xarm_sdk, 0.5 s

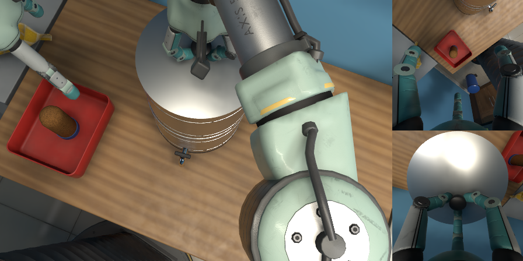R 591 55 318, 0 0 -100, 0 100 0, 22, tips 0 -20 146, 17 12 146, -14 9 146. L 421 241 358, 0 -1 -100, -2 -100 1, 142, tips 0 82 147, 71 -41 147, -72 -41 147. Camera 368 -74 797, 21 13 -97, 54 -84 1
right.set_servo_cartesian([590.9, 55.2, 318.1, -179.9, -0.1, 180.0])
right.set_gripper_position(130)
right.move_thumb(0.0, -19.8, 145.8)
right.move_index(17.2, 11.5, 145.7)
right.move_middle(-13.6, 8.7, 145.8)
left.set_servo_cartesian([420.7, 241.1, 358.3, 179.6, -0.1, -0.9])
left.set_gripper_position(850)
left.move_thumb(0.0, 82.1, 146.8)
left.move_index(71.0, -40.9, 146.8)
left.move_middle(-71.5, -40.9, 146.7)

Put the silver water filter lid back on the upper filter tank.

right.set_servo_cartesian([591.6, 55.2, 314.9, -180.0, -0.1, 180.0])
right.set_gripper_position(44)
right.move_thumb(-2.0, 0.3, 134.8)
right.move_index(-8.8, -3.4, 128.7)
right.move_middle(12.3, -5.3, 127.9)
left.set_servo_cartesian([420.6, 240.8, 358.4, 179.6, -0.1, -0.9])
left.set_gripper_position(848)
left.move_thumb(0.0, 82.0, 146.8)
left.move_index(70.5, -40.6, 146.9)
left.move_middle(-71.5, -40.8, 146.8)
